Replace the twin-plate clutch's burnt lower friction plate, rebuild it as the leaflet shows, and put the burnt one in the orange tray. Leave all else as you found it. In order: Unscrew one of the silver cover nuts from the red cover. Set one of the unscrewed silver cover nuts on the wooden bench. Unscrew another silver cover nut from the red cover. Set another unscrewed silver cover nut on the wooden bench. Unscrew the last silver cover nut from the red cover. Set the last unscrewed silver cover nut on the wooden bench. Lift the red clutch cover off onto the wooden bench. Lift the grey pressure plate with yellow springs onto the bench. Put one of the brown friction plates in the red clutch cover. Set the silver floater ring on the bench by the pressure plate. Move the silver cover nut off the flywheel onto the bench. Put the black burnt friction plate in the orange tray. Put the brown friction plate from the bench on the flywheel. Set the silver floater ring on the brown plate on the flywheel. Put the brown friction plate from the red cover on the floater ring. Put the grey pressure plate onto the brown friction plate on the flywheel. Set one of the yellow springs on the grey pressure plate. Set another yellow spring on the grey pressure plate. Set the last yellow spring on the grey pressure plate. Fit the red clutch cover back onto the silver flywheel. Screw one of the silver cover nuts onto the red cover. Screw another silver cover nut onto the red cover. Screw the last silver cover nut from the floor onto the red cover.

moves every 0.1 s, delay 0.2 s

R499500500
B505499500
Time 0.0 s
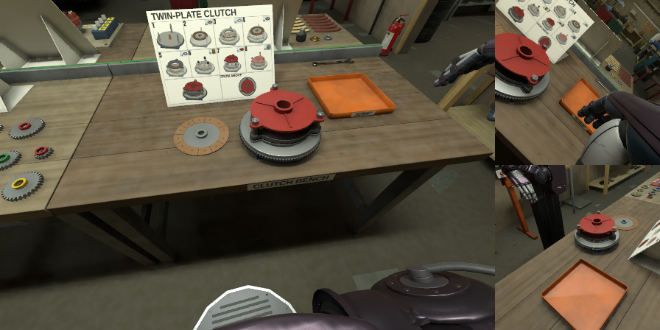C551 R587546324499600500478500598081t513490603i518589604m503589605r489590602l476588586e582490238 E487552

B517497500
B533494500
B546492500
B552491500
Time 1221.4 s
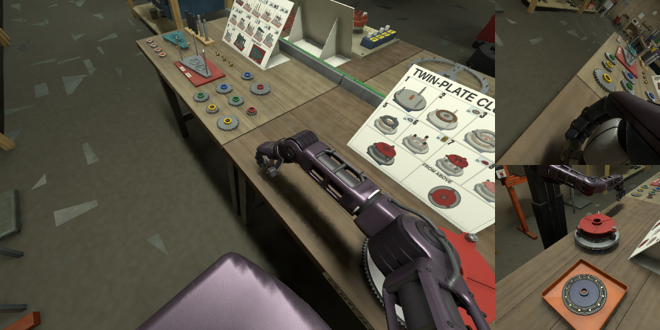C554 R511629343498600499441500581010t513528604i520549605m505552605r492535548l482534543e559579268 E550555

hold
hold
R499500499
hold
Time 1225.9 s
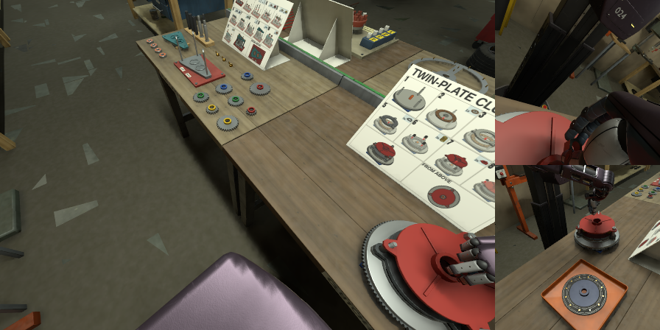C554 R596601261499600499400499492010t512528604i520548605m505552605r491536547l482535543e601533209 E550555

R510501475500498499500e497490487
R508501476e498493487
R505501477499499500500e499496486
R504502479e499499485
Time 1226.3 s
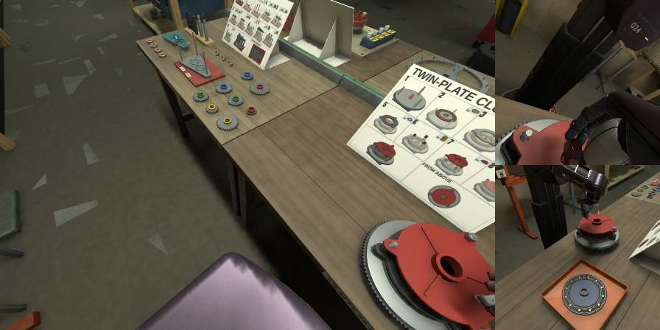C554 R601602249500600500401499488010t512527604i520548605m505552605r491536547l482535543e599527203 E550555

R502505482e500502487
R501509486e501507488
R500510490e501510491
R500510494e501510494
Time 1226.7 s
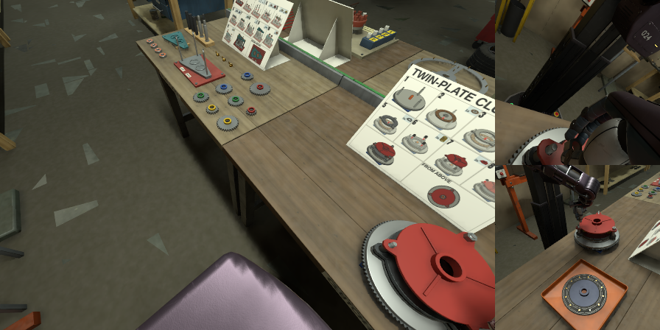C554 R603604242499600499401499487010t512527604i520548605m505552605r491536547l482535543e599527199 E550555

R500506497
hold
hold
hold
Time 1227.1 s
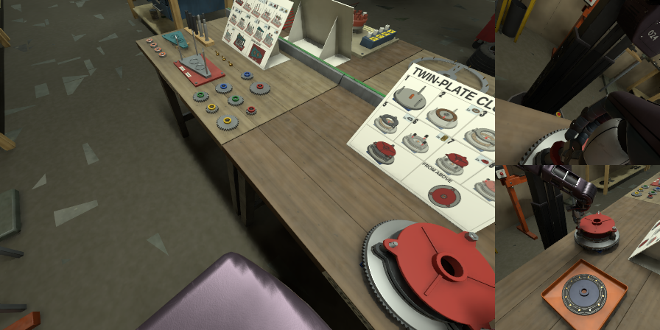C554 R603606239499600499401499487010t512527604i520548605m505552605r491536547l482535543e599530196 E550555

hold
hold
R498500501
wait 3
R498499501
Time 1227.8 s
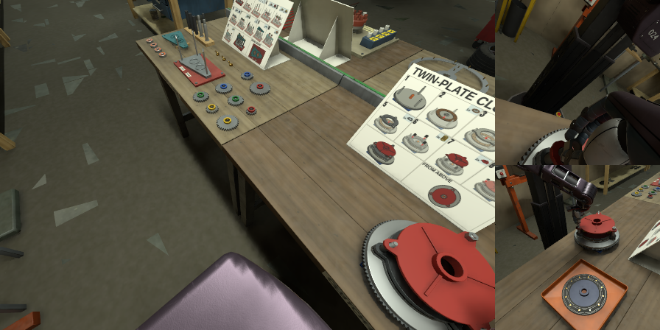C554 R603606240499600499401499487010t512527604i520548605m505552605r491536547l482535543e599530196 E550555

R498500501
R497501502
R497501502e501504497
R497501502e501505496
Re501504497
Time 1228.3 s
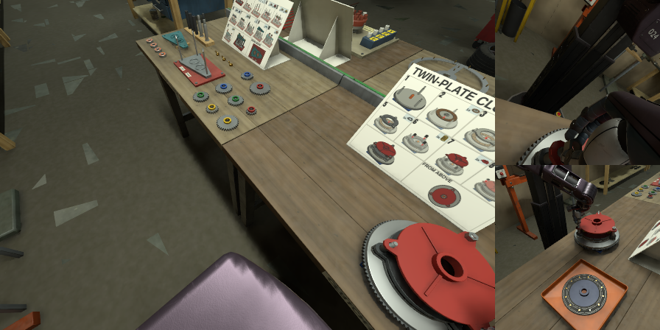C554 R602607240499600499401499487010t512527604i520548605m505552605r491536547l482535543e599530196 E550555

hold
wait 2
R498500500
R498501500
R499502500
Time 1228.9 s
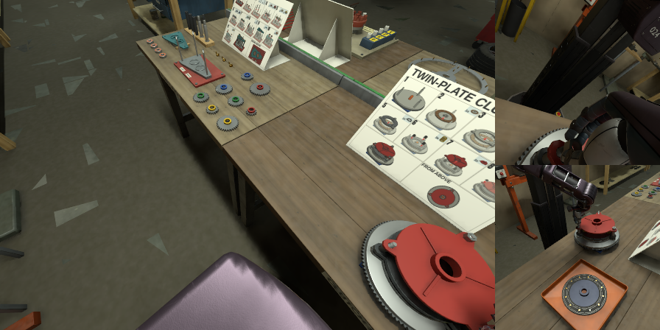C554 R602608240499600499401499487010t512527604i520548605m505552605r491536547l482535543e600532195 E550555

R499502500
R499502500
hold
R499502500
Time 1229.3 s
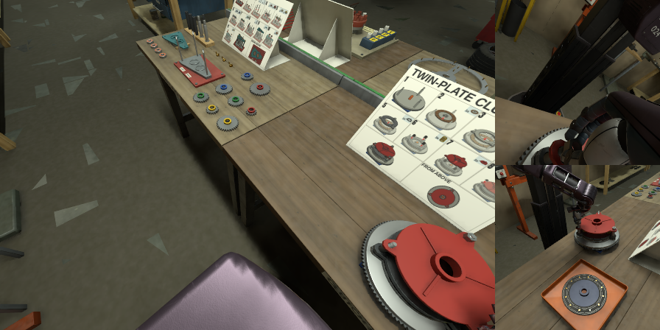C554 R602609240499600499401499487010t512527604i520548605m505552605r491536547l482535543e600533196 E550555

Rt500509497
R499502500
Rt500510497i499498499
Rt500511497i499497499m500493498
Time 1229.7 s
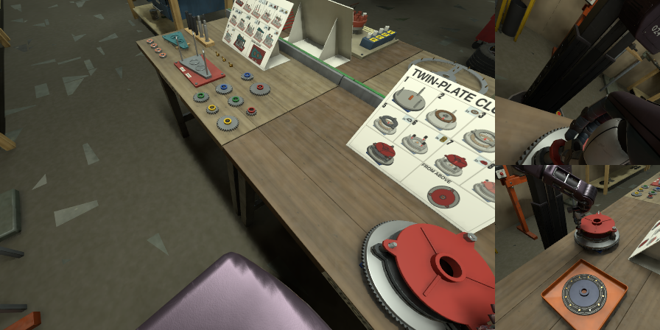C554 R602609240499600499401499487010t512528604i520548605m505552605r491536547l482535543e600533196 E550555

Rm500493497
hold
hold
R499501499
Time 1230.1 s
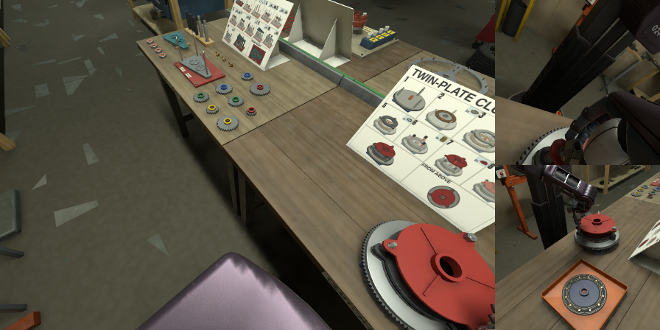C554 R602609240500600499401499487009t512528604i519548604m505552605r491536547l482535543e600533196 E550555

R499500499
R499500499t500507498i500499500m501495498
hold
Rm500494498
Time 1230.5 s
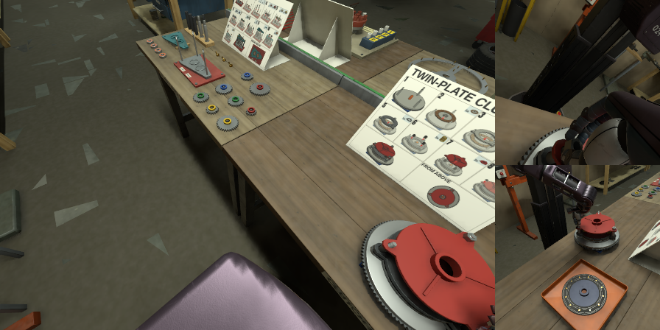C554 R602610240499600499401499487010t512528604i520548605m505552605r491536547l482535543e600533195 E550555

hold
hold
hold
R498500500
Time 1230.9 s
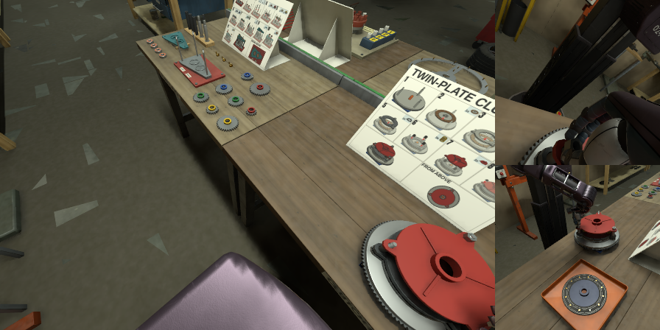C554 R602610240499600499401499487010t512528604i520549605m505553605r491536547l482535543e600534195 E550555

R498502500
hold
R499501500t500506498m500495498
hold
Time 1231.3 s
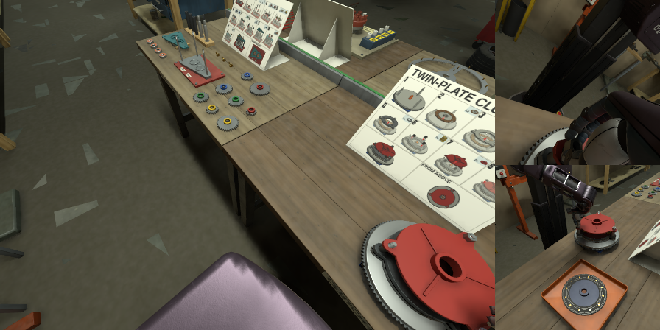C554 R602611240499600499401499487010t512528604i520548605m505552605r491536547l482535543e600534195 E550555

hold
Rt500507498
hold
R499500500m500494498
R499501500
hold
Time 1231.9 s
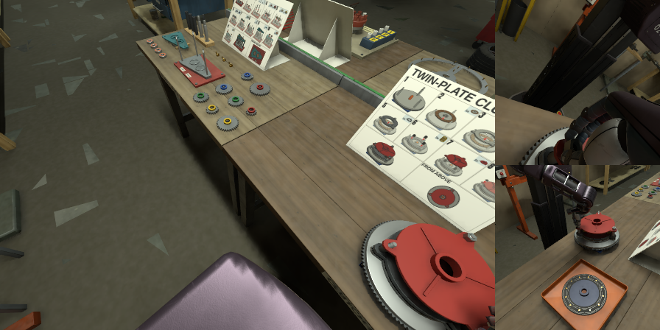C554 R602611240499600499401499487010t512528604i520548605m505552605r491536547l482535543e600534195 E550555

R498501500
R498501500
R499501500
Rt501509498
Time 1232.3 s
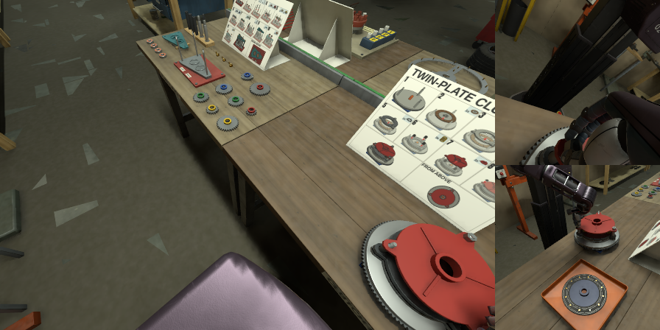C554 R602611240499600499401499487010t512528604i520548605m505552605r491536547l482535543e600534195 E550555

hold
hold
R498500500500518500500t501507498m500495498e498508482
R498500500500535500500t501506498m500497498e495517462
R497499499500543500500t500506498m500496498e492523453
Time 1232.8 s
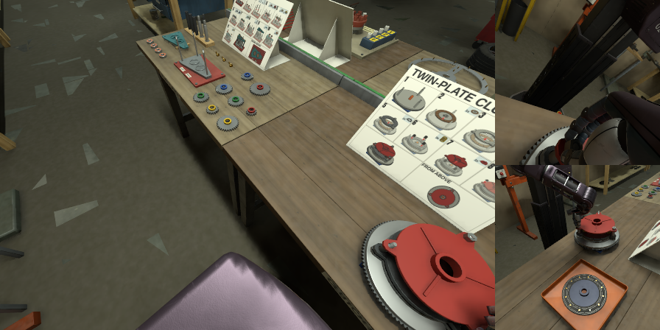C554 R602612240499600499401499487010t512528605i520548605m505552605r491536547l482535543e600535195 E550555

R497500499500544500500m500495498e489521454
R497500500500545500500t502510497i499497499m500492497e485518454
R498500500500545500500t502511496
R498500500499545500500t502512497i499496499m499491497
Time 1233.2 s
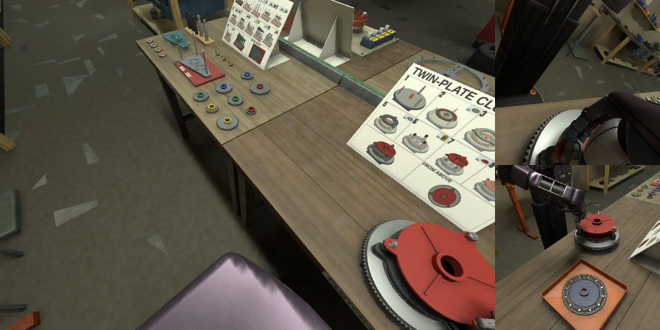C554 R602611240499600499408499540010t512528604i520548605m505553605r491536547l482535543e597541180 E550555

R498500500499545500500
R498500501500545499500t502511497
R498500501500545499500t502510497m500492497
R498500501500544500500t501507498i500497499m500493498
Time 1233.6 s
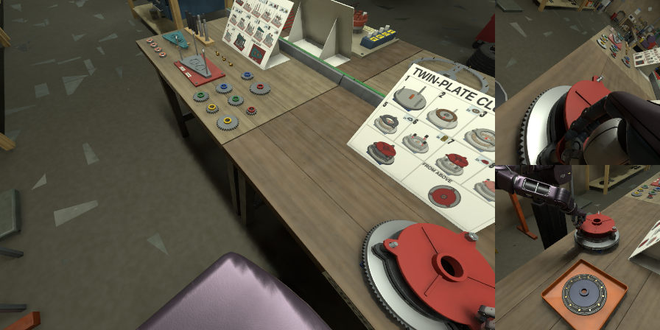C554 R601611240498600498457501590009t512529604i519548605m505553605r491536547l482535543e589546162 E550555

R499500501500543500500t501505498i500498499m500494498
R499501501500542500500t501504499m500495498
R499501501500542500500t501502499i500499499r500499501
R499501502500543500500t500504499i499498499m500492497l500500501
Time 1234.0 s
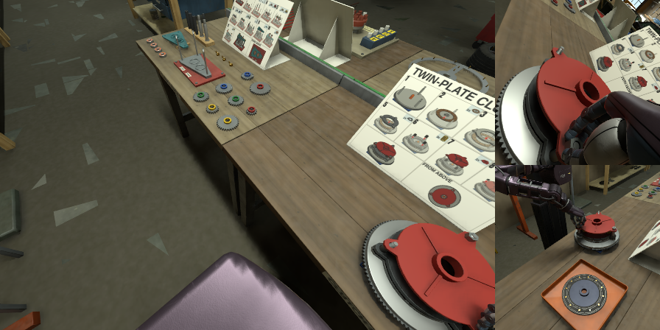C554 R601611240498600499517501599010t513529604i520548605m505553605r491536547l482535543e584548155 E550555

R499500502500544499500t501508497i499496498m500490496
R500500502500545499500t501510497i499495498m500490496l501500500
R500500502499544499500m500490496r500501499l500500499
R500500502499538499500
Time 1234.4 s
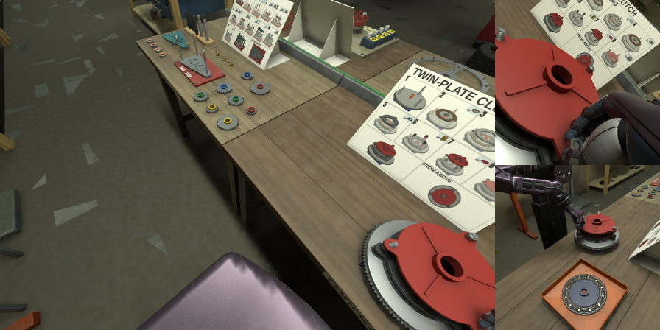C554 R601611241498600500565502576010t513529604i520549605m505553605r491535548l481535544e586548158 E550555

R499500502500529499500
R498500502500523500500t500511497i499496499e513488528
R499500502499521500500e514470535
R499500501499515500500e509470530
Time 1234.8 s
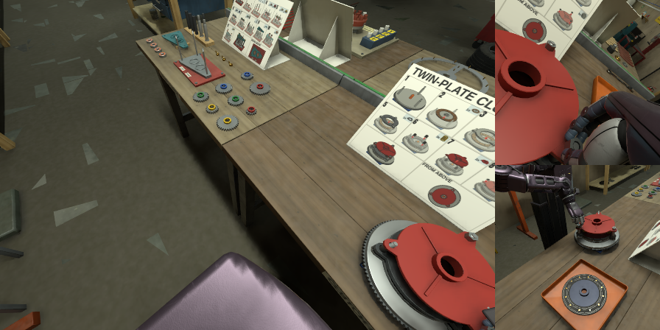C554 R601611241499600501594501533009t513528604i520548604m506552605r491536547l481535543e593547169 E550555

R499500500i499497499m499492497
Rt502510497i499498500m499493498
Rt502508498i500499500
R499500500t501506498m500494498
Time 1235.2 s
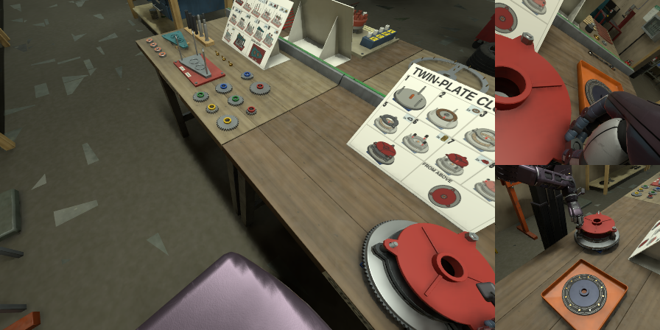C554 R602611241499600501599501513009t512529604i520547604m505553605r491536547l481535543e597538179 E550555

Rt500504499i500499500m500497499
Rt500501500m500499500
Rt500499500i500502500m500502500
Rt500497500i500504500m500504500
Rt500492500i500510500m500508500r500499501l500500501
Rt500491500i500511500m500508500r500500503
